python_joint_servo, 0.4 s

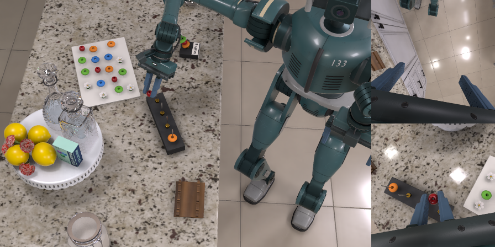R joints 108 93 -92 121 -97 78 28, 421 -422 130, 50 -1 -87, -1 -100 0, 19. L joints 135 35 -98 77 -57 115 -133, 434 207 353, 0 0 -100, 0 100 0, 110. Torso joints 376. Base. Camera 1266 259 1526, -48 -31 -83, -55 84 0
right.servo_j([1.881, 1.630, -1.611, 2.105, -1.695, 1.355, 0.496])
right.gripper.move(0.019)
left.servo_j([2.356, 0.609, -1.709, 1.341, -0.991, 2.012, -2.322])
left.gripper.move(0.110)
torso.move(0.376)
base.move(0.000, 0.000, 0.000)

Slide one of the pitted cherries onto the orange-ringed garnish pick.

right.servo_j([1.855, 1.313, -1.617, 2.141, -1.829, 1.452, 1.027])
right.gripper.move(0.011)
left.servo_j([2.356, 0.611, -1.709, 1.344, -0.991, 2.011, -2.321])
